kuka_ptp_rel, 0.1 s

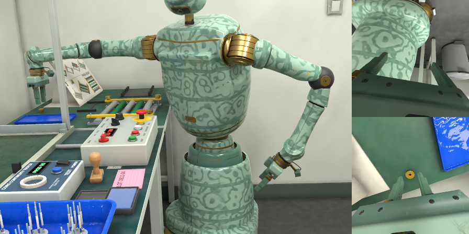R joints 103 78 -88 62 124 -106 -102, 491 -647 817, 0 0 -100, 87 50 0, 36. L joints -49 43 -19 96 141 -21 30, 28 258 485, 23 -59 -77, 93 37 -1, 110. Torso joints 167. Base. Camera 1315 1020 1165, -70 -67 -25, -68 73 -4

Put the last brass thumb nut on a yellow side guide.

R: PTP_REL {A1 -0.72, A2 -0.28, A3 -0.05, A4 -0.72, A5 -0.24, A6 1.03, A7 -0.93}
L: PTP_REL {A1 -0.01, A2 -0.04, A3 0.05, A4 -0.06, A5 0.04, A6 -0.10, A7 -0.03}
